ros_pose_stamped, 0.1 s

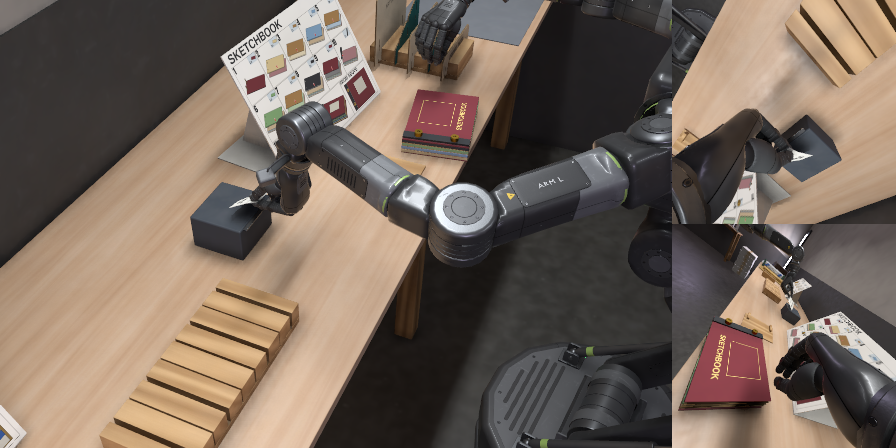R 587 -198 128, 3 34 -94, 9 94 34, 4, tips 15 37 124, 21 56 125, 4 56 125, -12 57 121, -28 59 109. L 630 440 130, 84 -2 -54, 54 9 84, 0, tips 15 -41 124, 18 -50 125, 6 -45 63, -11 -43 56, -22 -42 51. Base. Camera -67 1272 1016, 40 -63 -66, -84 -53 0
right_pose: {position: {x: 0.5873, y: -0.1976, z: 0.1285}, orientation: {x: 0.047, y: 0.984, z: 0.173, w: 0.007}}
right_gripper: {position: 0.0035}
right_thumb: {thumb_x: 0.0151, thumb_y: 0.0374, thumb_z: 0.1243}
right_index: {index_x: 0.0206, index_y: 0.0559, index_z: 0.1249}
right_middle: {middle_x: 0.0042, middle_y: 0.0560, middle_z: 0.1253}
right_ring: {ring_x: -0.0122, ring_y: 0.0573, ring_z: 0.1215}
right_little: {little_x: -0.0279, little_y: 0.0587, little_z: 0.1092}
left_pose: {position: {x: 0.6296, y: 0.4402, z: 0.1295}, orientation: {x: 0.595, y: 0.644, z: 0.320, w: 0.359}}
left_gripper: {position: 0.0000}
left_thumb: {thumb_x: 0.0150, thumb_y: -0.0408, thumb_z: 0.1243}
left_index: {index_x: 0.0178, index_y: -0.0504, index_z: 0.1254}
left_middle: {middle_x: 0.0062, middle_y: -0.0447, middle_z: 0.0630}
left_ring: {ring_x: -0.0105, ring_y: -0.0428, ring_z: 0.0562}
left_little: {little_x: -0.0220, little_y: -0.0417, little_z: 0.0509}
base: {forward: 0.0000, left: 0.0000, turn_left: 0.000}

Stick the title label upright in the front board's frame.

right_pose: {position: {x: 0.5870, y: -0.1977, z: 0.1286}, orientation: {x: 0.047, y: 0.984, z: 0.173, w: 0.007}}
right_gripper: {position: 0.0036}
right_thumb: {thumb_x: 0.0149, thumb_y: 0.0377, thumb_z: 0.1243}
right_index: {index_x: 0.0206, index_y: 0.0560, index_z: 0.1258}
right_middle: {middle_x: 0.0041, middle_y: 0.0563, middle_z: 0.1253}
right_little: {little_x: -0.0277, little_y: 0.0593, little_z: 0.1092}
left_pose: {position: {x: 0.6133, y: 0.3992, z: 0.1412}, orientation: {x: 0.583, y: 0.654, z: 0.318, w: 0.361}}
left_thumb: {thumb_x: 0.0187, thumb_y: -0.0557, thumb_z: 0.1190}
left_index: {index_x: 0.0193, index_y: -0.0361, index_z: 0.1200}
left_middle: {middle_x: 0.0062, middle_y: -0.0448, middle_z: 0.0630}
left_ring: {ring_x: -0.0107, ring_y: -0.0431, ring_z: 0.0561}
left_little: {little_x: -0.0214, little_y: -0.0409, little_z: 0.0516}
base: {forward: 0.0001, left: 0.0002, turn_left: 0.000}
